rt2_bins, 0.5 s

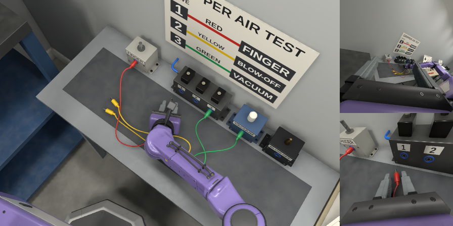R 594 -109 23, 80 20 -57, 25 -97 0, 30. L 323 458 366, 72 -69 -7, -64 -71 30, 94. Camera 206 -293 1010, 34 16 -93, 42 -91 0

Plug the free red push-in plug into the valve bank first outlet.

0 128 128 127 128 128 128 175 128 128 128 128 128 128 0
